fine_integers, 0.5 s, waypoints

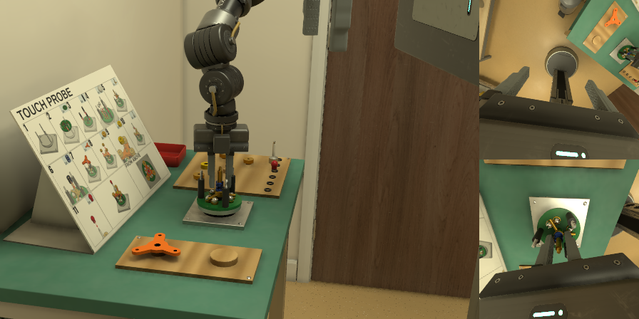R 426 -312 69, 0 0 -100, -99 10 0, 23. L 366 128 452, 0 0 -100, 0 -100 0, 110. Camera 638 967 592, -18 -92 -34, -98 18 3
42644,-31181,6915,21036,-23318,-49,2272,36559,12780,45217,31410,17,-4,11000

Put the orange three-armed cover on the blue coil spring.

42920,-30870,11347,20923,-23462,14,2272,36551,12716,45226,31411,22,-3,11000
